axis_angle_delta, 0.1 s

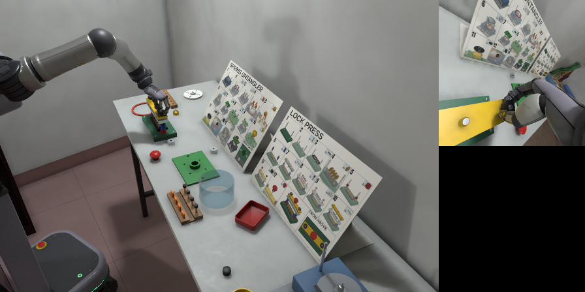R 544 -287 124, 0 -3 -100, 15 -99 3, 19, tips 12 22 104, 19 51 105, 4 56 105, -9 37 47. Base. Camera -416 -1300 887, 66 50 -57, 59 -81 -2

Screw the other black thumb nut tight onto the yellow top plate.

position: -0.4 -0.2 0.1; rotation: -0.15 0.34 -0.93 1.4; gripper: 0.4; thumb: 0.7 3.0 -1.3; index: -0.2 -1.3 -0.5; middle: 0.0 -1.6 -0.7; ring: 0.0 0.0 0.0
base: 0.0 0.0 0.0
